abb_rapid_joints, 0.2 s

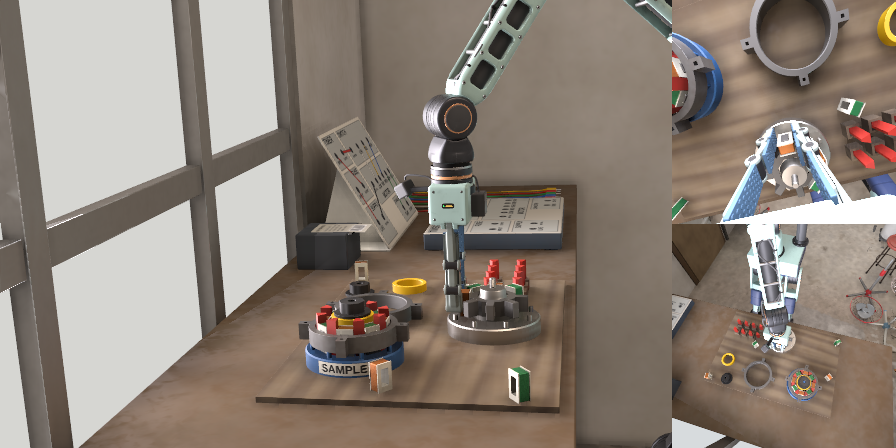R joints -14 40 10 105 -11 36 31, 482 178 66, 0 0 -100, -1 -100 0, 28. Torso joints 380. Base. Camera 272 1652 495, 26 -95 -20, -97 -25 -6
MoveAbsJ [-14.0,39.8,9.6,105.2,-10.6,35.8,30.5], vmax, fine, tool0;
g_MoveTo 27.8;
Set_torso [379.5];
Set_base [0.0,0.0,0.0];

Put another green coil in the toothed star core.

MoveAbsJ [-13.8,39.5,9.7,104.9,-10.4,36.4,30.3], vmax, fine, tool0;
g_MoveTo 37.7;
